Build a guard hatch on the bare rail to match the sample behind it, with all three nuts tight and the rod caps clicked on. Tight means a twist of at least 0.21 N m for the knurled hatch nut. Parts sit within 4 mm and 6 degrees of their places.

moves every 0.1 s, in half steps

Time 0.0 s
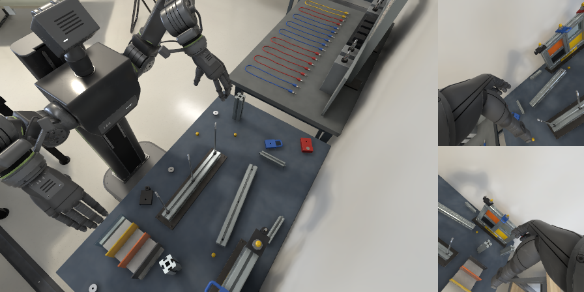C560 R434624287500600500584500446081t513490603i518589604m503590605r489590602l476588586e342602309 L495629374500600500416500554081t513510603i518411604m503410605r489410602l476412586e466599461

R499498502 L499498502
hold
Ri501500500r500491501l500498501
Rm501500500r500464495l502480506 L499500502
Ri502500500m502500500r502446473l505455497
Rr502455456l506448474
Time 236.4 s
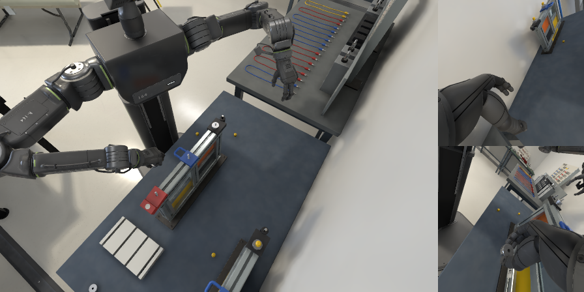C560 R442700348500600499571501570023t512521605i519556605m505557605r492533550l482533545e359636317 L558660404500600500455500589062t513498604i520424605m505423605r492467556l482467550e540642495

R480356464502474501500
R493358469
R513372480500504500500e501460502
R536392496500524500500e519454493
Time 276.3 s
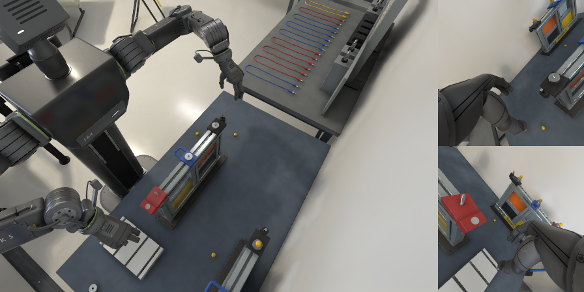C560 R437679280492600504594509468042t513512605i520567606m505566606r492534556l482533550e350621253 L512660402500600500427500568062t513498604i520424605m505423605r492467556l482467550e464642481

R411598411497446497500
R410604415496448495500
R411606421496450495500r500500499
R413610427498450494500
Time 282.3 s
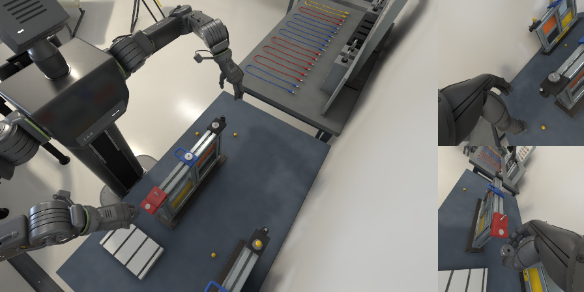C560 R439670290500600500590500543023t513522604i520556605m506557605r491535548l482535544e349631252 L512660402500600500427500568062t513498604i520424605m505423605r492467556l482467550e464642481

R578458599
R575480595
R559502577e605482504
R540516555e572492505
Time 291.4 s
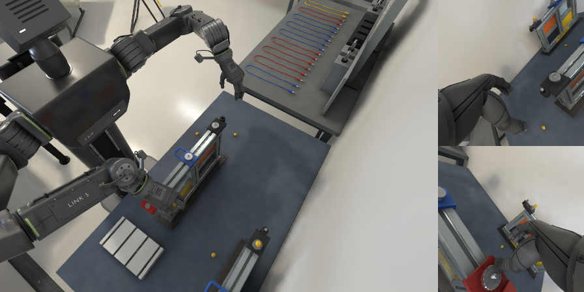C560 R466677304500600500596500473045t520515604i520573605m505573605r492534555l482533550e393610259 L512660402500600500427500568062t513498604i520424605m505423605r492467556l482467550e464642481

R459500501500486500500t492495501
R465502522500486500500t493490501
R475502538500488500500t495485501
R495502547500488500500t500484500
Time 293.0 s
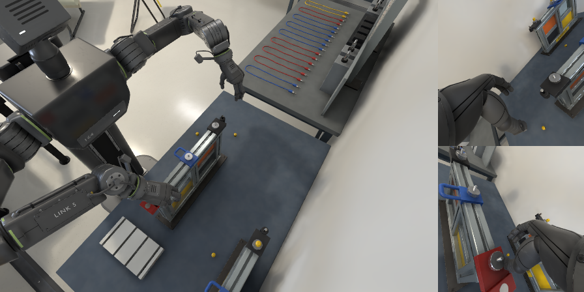C560 R462677308501600500600499504042t503518603i520573605m505573605r492534555l482533550e386611256 L512660401500600500427500568062t513498604i520424605m505423605r492467556l482467550e464642481

R498502551500486500500t498477501
R518500543500486500500t506484500
R532500524500486500500t511493501
R537500500500488500500t514501502
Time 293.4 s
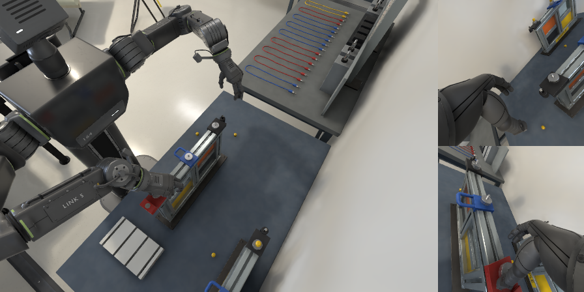C560 R463678314500600500599500512069t504491602i520573605m505573605r492534555l482533550e391610259 L511659402500600500427500568062t513498604i520424605m505423605r492467556l482467550e464642481

R534500480500488500500t511509502
R519500465500488500500t503514502
R503500458500486500500t496515501
R483500463499486498500t491514501
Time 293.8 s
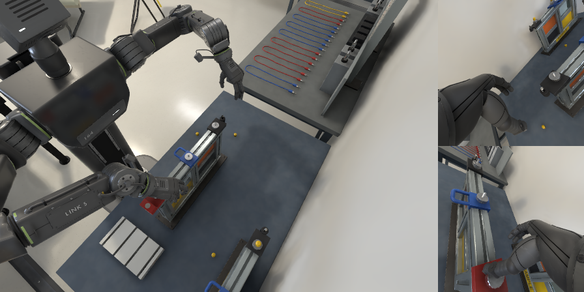C560 R467678311499600500598501520062t534498602i520573605m505573605r492534555l482533550e391610258 L512660403500600500427500568062t513498604i520424605m505423605r492467556l482467550e464642481

R470500475499486498500t485514501
R465502493499486498500t480512502
R467504507500486500500t477508502
R477504508500488500500t476503502
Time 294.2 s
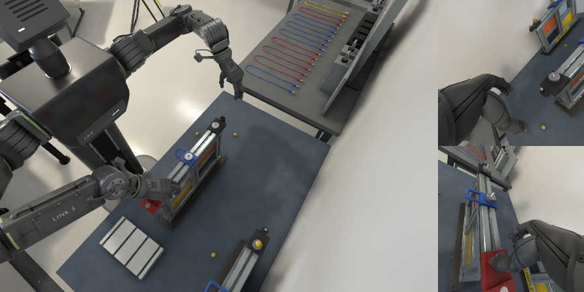C560 R461677311500600500596500527051t527510603i520573605m505573605r492534555l482533550e385611256 L512660402500600500427500568062t513498604i520424605m505423605r492467556l482467550e464642481

Rt478502501
R498502499t479503499
Rt479506498
Rt484507498
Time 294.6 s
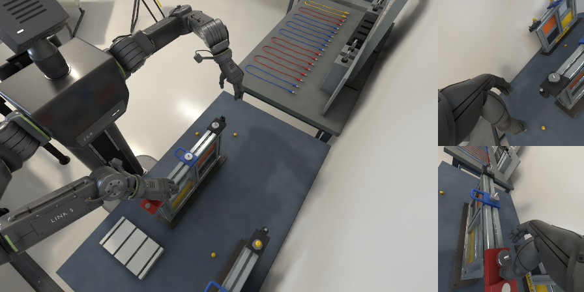C560 R460678311500600500596500529054t503507603i520573605m505573605r492534555l482533550e384611256 L512660402500600500427500568062t513498604i520424605m505423605r492467556l482467550e464642481

hold
Rt498504499
R496498501t502502500
Rt505500501
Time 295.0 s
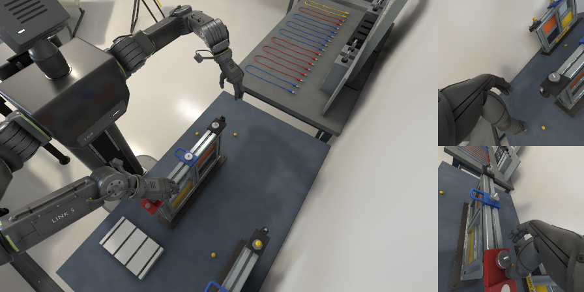C560 R460678311500600500596500529050t498511602i520573605m505573605r492534555l482533550e384611256 L512660402500600500427500568062t513498604i520424605m505423605r492467556l482467550e464642481

Rt507499502
R497498503t509498502
R497498503t511498502
Rt513499501
Rt515499501
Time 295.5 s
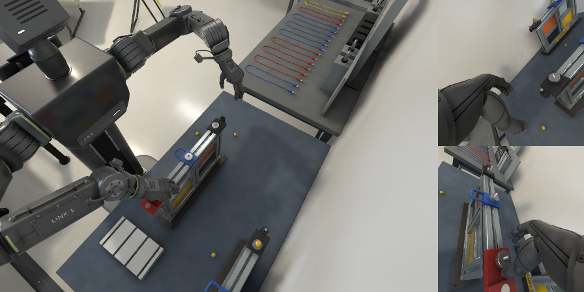C560 R460678311500600500596500529054t504506604i520573605m505573605r492534555l482533550e384611256 L512660402500600500427500568062t513498604i520424605m505423605r492467556l482467550e464642481

Rt515501501
Rt513502501
Rt509504500
Rt505505500
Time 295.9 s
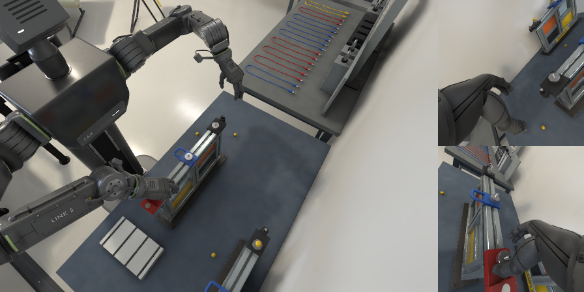C560 R460678311500600500596500529057t519504605i520573605m505573605r492534555l482533550e384611256 L512660402500600500427500568062t513498604i520424605m505423605r492467556l482467550e464642481

R499500502t501505500
R500498516t499505500e517490508
R506498529t497505500
R519498532t496505500
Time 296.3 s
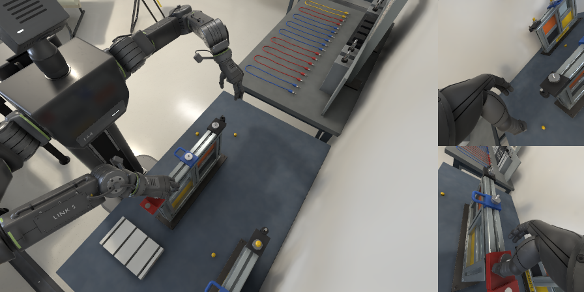C560 R460678314500600500596500529055t519505604i520573605m505573605r492534555l482533550e387610257 L512660402500600500427500568062t513498604i520424605m505423605r492467556l482467550e464642481

R531498520t495505500
R535498498t495504500
R529500479t495503500
R516500462t494501500
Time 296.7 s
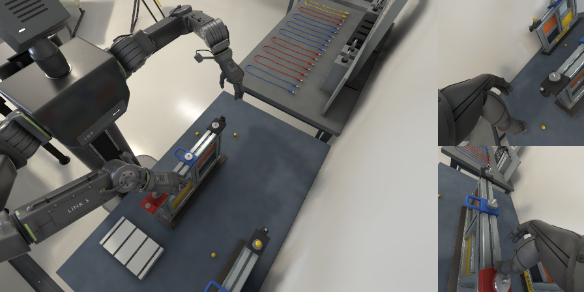C560 R466677315500600500596500529050t518510604i520573605m505573605r492534555l482533550e392610259 L512660402500600500427500568062t513498604i520424605m505423605r492467556l482467550e464642481

R500500454t493499500
R478500460t492496500
R464500475t493492500
R458500499t496491500e471498494
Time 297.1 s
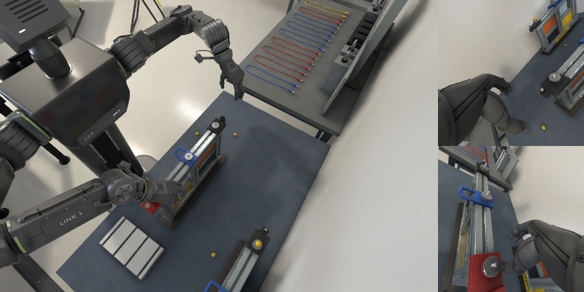C560 R465678309500600500596500529049t509511604i520573605m505573605r492534555l482533550e386611256 L512660402500600500427500568062t513498604i520424605m505423605r492467556l482467550e464642481

R462500521t499492500
R477500538t502495500
R495498543t504497500
R516498535t506501500
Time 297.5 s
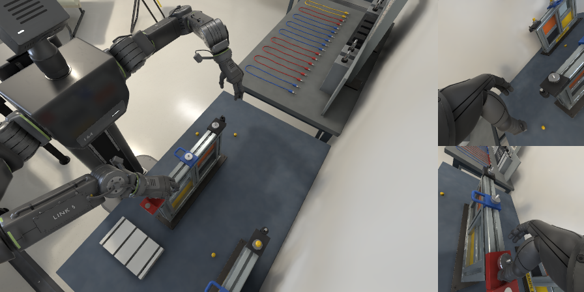C560 R460678313500600500596500529059t506501604i520573605m505573605r492534555l482533550e386610257 L512660402500600500427500568062t513498604i520424605m505423605r492467556l482467550e464642481

R529500523t507504501
R537500500t505508501
R536500480t501509500
R523498462t497511500
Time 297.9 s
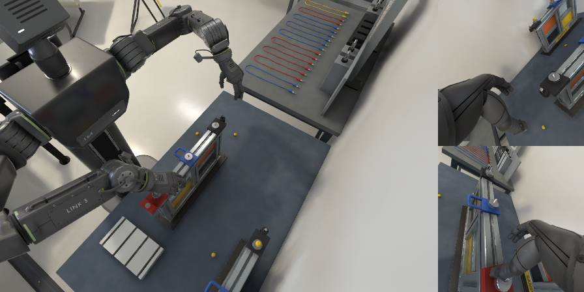C560 R466678315500600500596500529060t521500604i520573605m505573605r492534555l482533550e392610259 L512660402500600500427500568062t513498604i520424605m505423605r492467556l482467550e464642481

R503500453t493510500e474500491
R482500457t487506500
R466502468t486498500
R457502493t487491500
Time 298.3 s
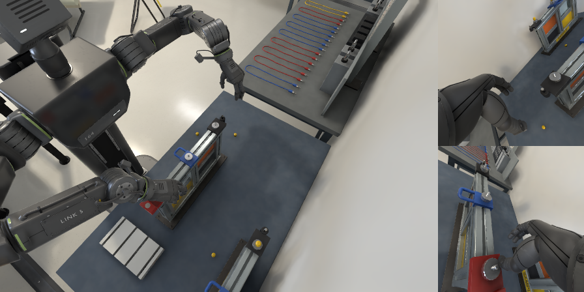C560 R466677310500600500596500529041t517519603i520573605m505573605r492534555l482533550e387610257 L512660402500600500427500568062t513498604i520424605m505423605r492467556l482467550e464642481

R459502518t492486501
R473500537t498485501
R492500546t503488501
R513500540t509493501
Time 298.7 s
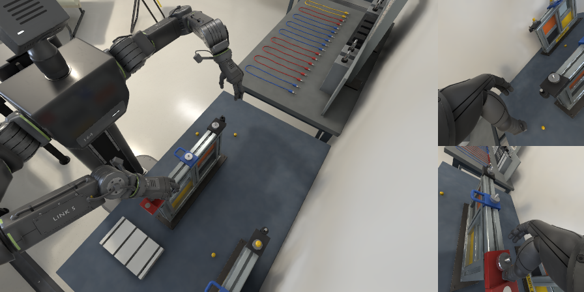C560 R460678313500600500596500529059t500502603i520573605m505573605r492534555l482533550e386610257 L512660402500600500427500568062t513498604i520424605m505423605r492467556l482467550e464642481

R530498525t512499502
R538498502t511505502
R538500481t506509501e514496506
R523500464t501513501
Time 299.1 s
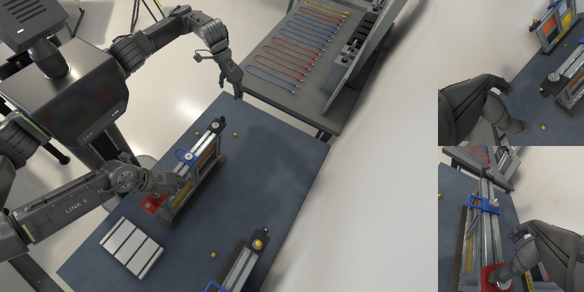C560 R465678315500600500596500529068t521493603i520573605m505573605r492534555l482533550e392610259 L512660402500600500427500568062t513498604i520424605m505423605r492467556l482467550e464642481

R506500455t496516501
R488500458t490518501
R476500467t485518501
R469502486t479516501
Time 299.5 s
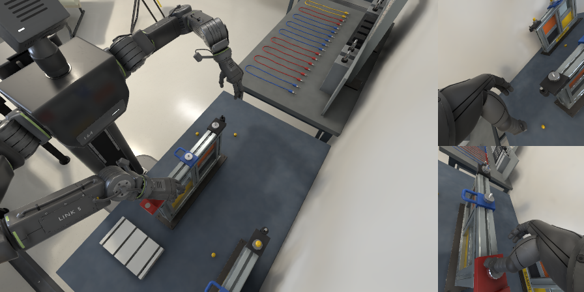C560 R464677311500600500596500528054t535506602i520573605m505573605r492534555l482533550e387610257 L512660403500600500427500568062t513498604i520424605m505423605r492467556l482467550e464642481

R471502506t477509501
R481504522t475504501
R496504530t476498501
R514502527t479495500
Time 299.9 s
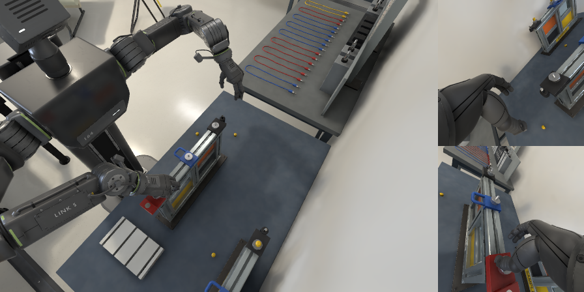C560 R461677314500600500596500528045t520515603i520573605m505573605r492534555l482533550e387610257 L512660402500600500427500568062t513498604i520424605m505423605r492467556l482467550e464642481

R530502517t477496498e539492514
R536500496t480498498e528496511
R535500476e512498505
R523500456e488504495
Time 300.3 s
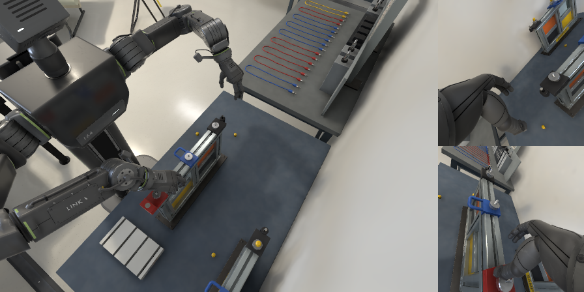C560 R465678317499600500596501528061t516500604i520573605m505573605r492534555l482533550e392610259 L512660403500600500427500568062t513498604i520424605m505423605r492467556l482467550e464642481

R509500443t479511498e472504489
R491502446t473513497
R476502459t470511498
R471504477t463508497
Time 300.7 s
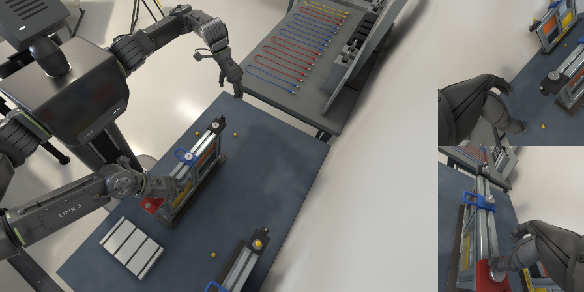C560 R464677312500600500596500527053t530508604i520573605m505573605r492534555l482533550e387610257 L511660403500600499427500568062t513498604i520424605m505423605r492467556l482467550e464642481

R468504490498496501500
R462502492500508500500t463495497
R460500484500520500500t467490498
R473498485499518498500t475495495
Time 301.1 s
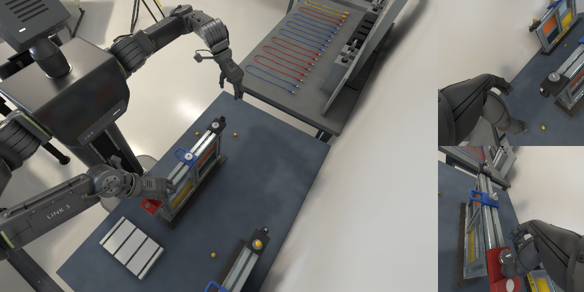C560 R457677310500600500598500521050t499510602i520573605m505573605r492534555l482533550e382611255 L512660401500600500427500568062t513498604i520424605m505423605r492467556l482467550e464641481

Rt505495501
Rt515497503
R495498505t518498503
R496500501500500500500
